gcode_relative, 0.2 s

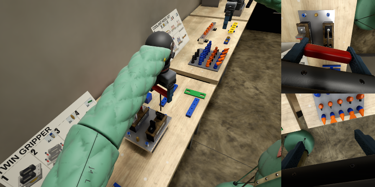R 512 -671 318, 0 0 -100, 0 -100 0, 110. L 600 6 283, 0 0 -100, -97 25 0, 83. Base. Camera 376 408 738, 45 -56 -70, -83 -54 -11

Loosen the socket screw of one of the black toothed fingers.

T1 G91 G1 X0.5 Y0.2 Z-0.2
T2 G91 G1 X0.9 Y0.5 Z-0.4 A0.0 B0.0 C-22.1 S60.1
